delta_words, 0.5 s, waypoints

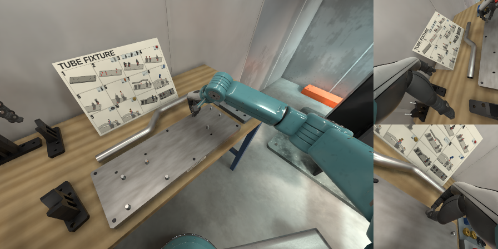R 31 435 465, -1 100 5, -50 -5 87, 0, tips 15 36 124, 16 58 125, 7 45 63. L -408 239 175, 0 100 0, 0 0 -100, 96, tips 15 12 123, 21 -106 124, 4 -106 125. Base. Camera 1337, 0 75 67, 100 0 0

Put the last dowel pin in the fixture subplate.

R down 12 close 1t501509497i501491497m500500500 L right 0i502500500m501500500 B500500500
